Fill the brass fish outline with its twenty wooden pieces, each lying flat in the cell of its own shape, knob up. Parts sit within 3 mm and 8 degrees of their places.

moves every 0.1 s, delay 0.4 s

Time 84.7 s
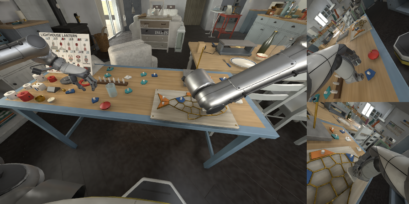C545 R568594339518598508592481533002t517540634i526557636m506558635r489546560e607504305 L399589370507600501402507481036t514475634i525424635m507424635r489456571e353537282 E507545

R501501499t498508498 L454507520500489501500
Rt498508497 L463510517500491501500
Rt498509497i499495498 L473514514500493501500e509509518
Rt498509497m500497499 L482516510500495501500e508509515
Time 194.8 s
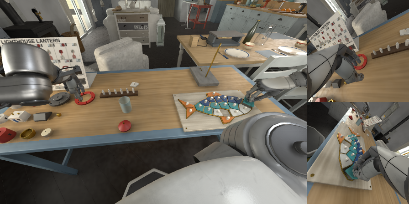C548 R630597345492599515403489521002t517540634i526558635m506559636r488547560e641533254 L414580339500600501544501410035t514475634i525424635m507424635r489457571e358520255 E474548

Rt496508497
Rt496508497
R499499498500504501500t496508497
R499501497500511502500t496508498m500496498e498495490
R500502497500512502500t496508498e497490490
R500502498501507501500t496509497m500495497
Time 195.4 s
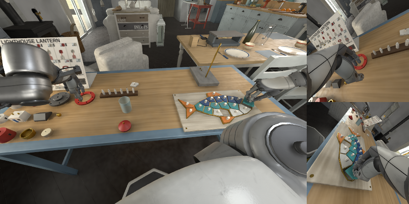C548 R629597345492599515403489521003t517540634i526558635m506559636r488547560e641533254 L414580339500600501544501410035t514475634i525424635m507424635r489457571e358520255 E474548

R499503499t496509497m500496498
R499504499t496509497
R500503498t496508497
R500502497t496508497
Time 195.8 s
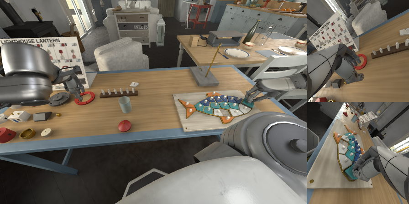C548 R629597345492598516407487533003t517540634i526558635m507559636r488547560e640530251 L414580339500600501544501410035t514475634i525424635m507424635r489457571e358520255 E474548

R499500496t496508497
R499499495t496508497e499493500
R499500497498500500500t496508497
R499502500495500499500t496508498
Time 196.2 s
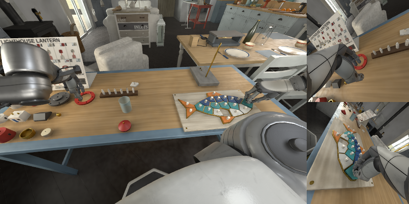C548 R629599345492598516407487534002t517540634i526558635m507559636r488547560e640531251 L414580339500600501544501410035t514475634i525424635m507424635r489457571e358520255 E474548

R500503501492500499500t496510497m500495498
R500503502491500500500t496511496i498495498m500494497
R499503501494500500500t496513496
R499501500t496512496m500493497
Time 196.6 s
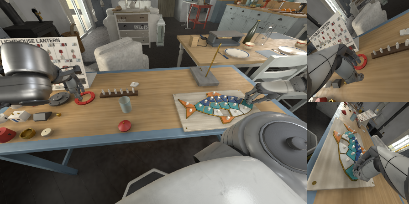C548 R629599344492598516407487534003t517540634i526558635m507559636r488547560e640529251 L414580339500600501544501410035t514475634i525424635m507424635r489457571e358520255 E474548

Rt496512496
Rt496512496
Rt496512496m500494497
R499500498499500500500t498506498i499497499m500497499
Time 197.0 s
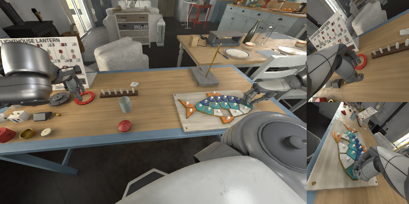C548 R629601345492600505407491535002t517540634i526558635m507559635r488547560e640526257 L414580338500600501544501410035t514475634i525424635m507424635r489457571e358520255 E474548

Rt500501500i500499500m499500500
R500499498500499500500t500499500i500501500m500501500
Ri500501500
Rt500499500i500501500m501501500
Rt500498500i500501500m500501500
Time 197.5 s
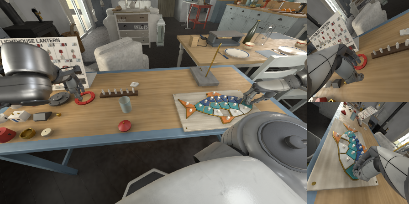C548 R629601345493600504407492535002t517540634i525558635m507559636r488547560e640526258 L414580339500600501544501410035t514475634i525424635m507424635r489457571e358520255 E474548

R499496499t499494500i500506500m500506500r500500501
R499492499t498489500i501513500m500511499r500498505
R496487500t498487500i500514499m500514499r501497507
R488482502t498489500i500511499m500511499r501497507
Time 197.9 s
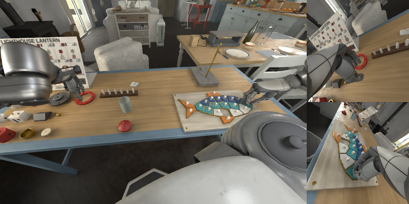C548 R629601345492600504407492535006t517539634i526560636m507561636r488547560e640526258 L414580338500600501544501410035t514475634i525424635m507424635r489457571e358520255 E474548

R477482505500501500500t499495500i499506500m500506500r501499506
R466487509t500499500r500500504
R456491512500501500500r500500503
R447493515
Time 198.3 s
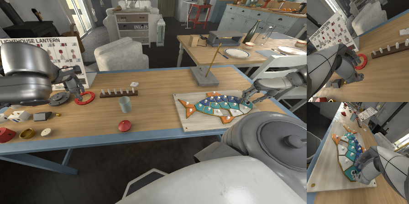C548 R627596345493600504407492535033t515526634i526574635m507575635r489544566e640525257 L414580338500600501544501410035t514475634i525424635m507424635r489457571e358520255 E474548

R441496516500501500500i500499500
R438498517
R438499517501502501500m500499500
R438499517
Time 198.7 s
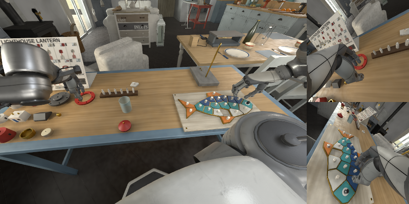C548 R609592351493600504407492536036t514525634i525577635m507577635r489544571e639521260 L414580339500600501544501410035t514475634i525424635m507424635r489457571e358520255 E474548

R438499517501501501500
R438499518501501501500
R438499517501502501500
R437499517
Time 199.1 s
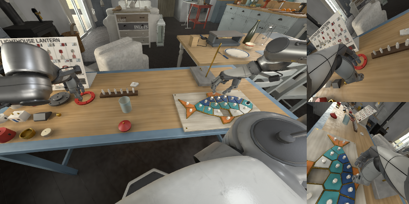C548 R586592358494600503408493538035t514525634i525576635m507576635r489544571e638518269 L414580338500600501544501410035t514475634i525424635m507424635r489457571e358520255 E474548

R437499517501501500500
R437499516
R438498516502502501500
R438498517
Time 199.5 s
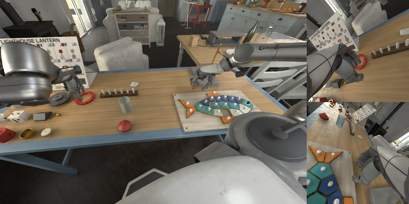C548 R556592366494600503409493540035t514525634i525576635m507576635r489544571e634515292 L414580338500600501544501410035t514475634i525424635m507424635r489457571e358520255 E474548

R438499517e469512554
R438499518501502501500
R438498519
R438498518
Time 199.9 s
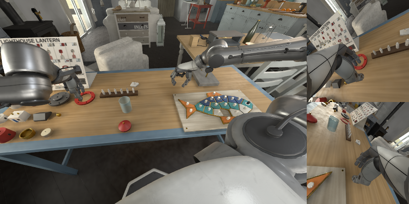C548 R533592373494600503409493541035t514525634i525576635m507576635r489544571e628518309 L414580338500600501544501410035t514475634i525424635m507424635r489457571e358520255 E474548

R438498517502502500500
R438498518
R441499517
R447501515501501500500e451509529
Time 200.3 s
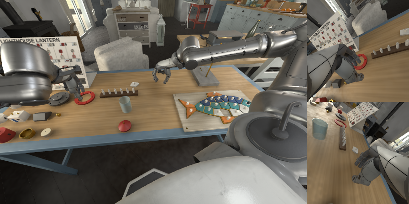C548 R506592381494600503410493543035t514525634i525576635m507576635r489544571e613523331 L414580338500600501544501410035t514475634i525424635m507424635r489457571e358519255 E474548

R456504513e457508522
R467507509502502501500e466511516
R477510506
R486512504
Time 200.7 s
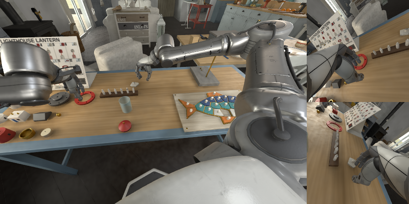C548 R478592389494600503411494544035t514525634i525576635m507576635r489544571e588529351 L414580338500600501544501410035t514475634i525424635m507424635r489457571e358519255 E474548

R493512502
R498508501
R500504500
R501501499500500500500
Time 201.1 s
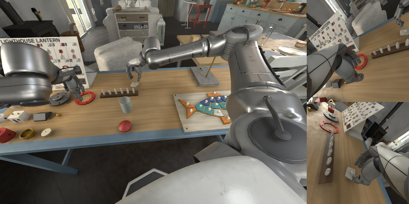C548 R467597392494600504411493546035t514525634i525576635m507576635r489544571e578533356 L414580338500600501544501410035t514475634i525424635m507424635r489457571e358520255 E474548

hold
hold
hold
hold
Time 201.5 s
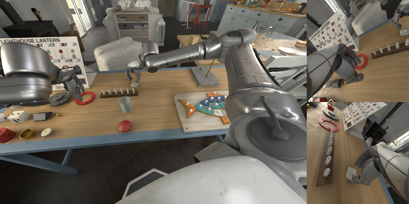C548 R466600392494600504411493546035t514525634i525576635m507576635r489544571e577535357 L414580338500600501544501410035t514475634i525424635m507424635r489457571e358520255 E474548

R501505500t500503500i500497500m500497500
R502510500t501504500i500495500m500495500
R501511500
R500507500t501503500i500495500m500495500
R500504499t500503500i500495500m500495500
R501502498t500503500i500495500m500495500
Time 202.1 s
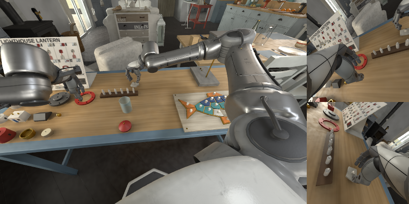C548 R467600392494600504411493546034t514525634i525575635m507575635r489544571e577536357 L414580338500600501544501410035t514475634i525424635m507424635r489457571e358520255 E474548

Rt500503500i500495500m500495500
Rt501503500i500495500m500495500
Rt501504500i500495500m500495500
Ri500495500m500495500
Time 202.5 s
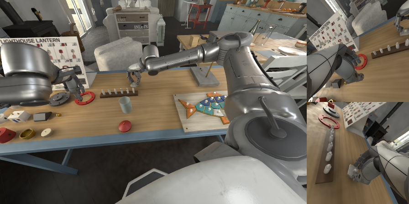C548 R467604393494600504411493546022t515530634i525568635m507568635r489544571e577538357 L414580338500600501544501410035t514475634i525424635m507424635r489457571e358520255 E474548

Rt501504500i500499500m500495500
R500500499t501505500m500495500
Rm500495500
Rt501504501m500500499
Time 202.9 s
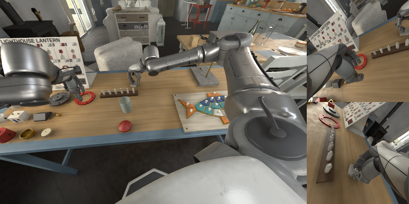C548 R467604393494600504411493546015t516532634i526563636m507563635r489544571e577538357 L414580338500600501544501410035t514475634i525424635m507424635r489457571e358520255 E474548

Rt501505500m500501499
Rt500504499i500497499m500497499
Rt501508497i499494498m499493498r500500497
Rt501512495i498491497m499490496
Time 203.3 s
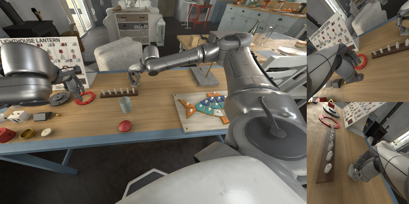C548 R467604393494600504411493546007t516537634i526562636m507557636r489544571e577538357 L414580338500600501544501410035t514475634i525424635m507424635r489457571e358520255 E474548

Rt501510496i498493498m499494497r500500497
Rt500508498m500498500r500500497
Rt500508498i499492498m500502502r500500497
Rt500508497r500500497
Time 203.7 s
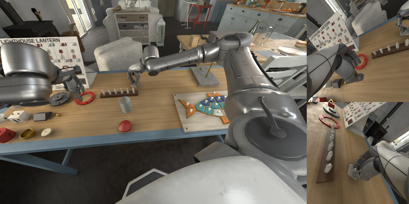C548 R467604393494600504411493546003t517540634i526562635m507555635r489544569e577538357 L414580338500600501544501410035t514475634i525424635m507424635r489457571e358520255 E474548

Rt500508497r500501497
R500499499t500508497i498492497r500501497
R500495499t500508497r500501497
R501491498t500508497
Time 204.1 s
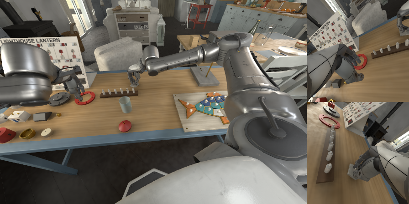C548 R467604393494600504411493546000t517540634i526562636m506552634r489544566e577538357 L414580338500600501544501410035t514475634i525424635m507424635r489457571e358520255 E474548

R507484496500497500500t500508497r500501498
R514480492501494499500t499508497
R524478488501490499500t499509497r500502499
R533481483500486499500t499510497i498491497m501500500
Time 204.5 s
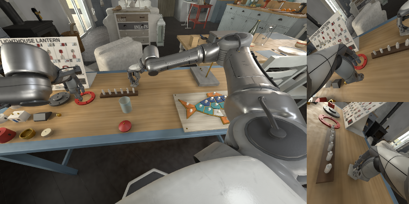C548 R467604392494600504411493546000t517540634i526561636m506553634r489545562e577538357 L414580338500600501544501410035t514475634i525424635m507424635r489457571e358520255 E474548

R542482479500482498500t500512497
R548485475500479497500t500512496i498490496
R551488474500478497500t500513496i497489496m500499500
R551492474500478497500t499512496i497488496
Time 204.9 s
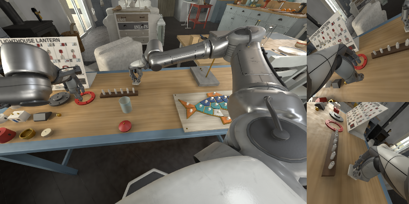C548 R475596389494600505407493535000t517540633i526561636m506553634r489546560e587530352 L414580338500600501544501410035t514475634i525424635m507424635r489457571e358520255 E474548

R551496474499478497500t499512496e529492476
R551498473499478497500t499512496
R551499473499478497500t499513496
R552499473499477497500t499513496
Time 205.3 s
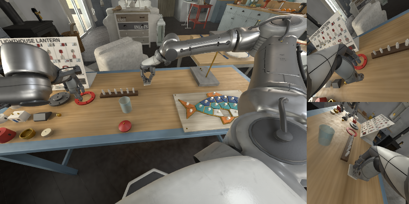C548 R495590379496600505400495506000t517541634i526561636m507553635r489547560e603524341 L414580338500600501544501410035t514475634i525424635m507424635r489457571e358520255 E474548

R552499474498477497500t499513496
R551500474498478496500t499513495
R551500474498478496500t499513495i497488495
R551499474498477497500t499512496
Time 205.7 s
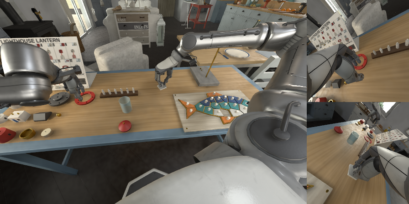C548 R515590369497600505402498478000t517541634i526561636m507552635r489547560e613521332 L414580338500600501544501410035t514475634i525424635m507424635r489457571e358520255 E474548

R551499473498478497500t499512496
R550499473498478496500t499512496
R551500474498478496500t499513495
R551499474498478496500t499513495
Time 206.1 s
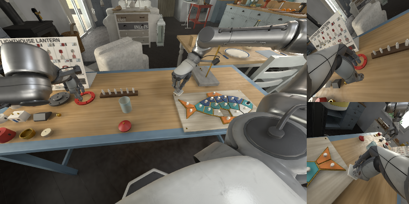C548 R540590357499600504417502444000t517541634i526561636m507552635r489547560e624519317 L414580338500600501544501410035t514475634i525424635m507424635r489457571e358520255 E474548

R551499474498478496500t499513495m500500501
R551499474498478496500t499513495
R547499476498480497500t499513496e508498476
R541499479498482497500t499513496
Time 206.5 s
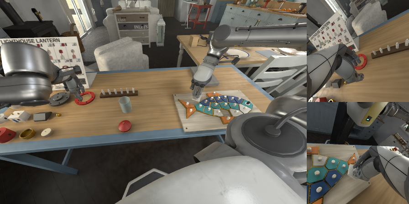C548 R561590346501600503440503420000t517541634i526561636m507552635r489547560e629515305 L414580338500600501544501410035t514475634i525424635m507424635r489457571e358520255 E474548

R532501484498486497500t498513496m500500499
R525504487499489497500t498513495
R517508491499493498500t498513495
R510511494499496498500t498513495
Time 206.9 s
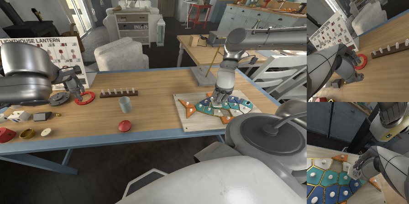C548 R580590337504600502464503407000t517541634i526561636m507552635r489547560e632513295 L414580338500600501544501410035t514475634i525424635m507424635r489457571e358520255 E474548

R504511497500498499500t498510497m500501501
R501510498t497508497i498490496
R500507498t497508497
R499503499t497509497
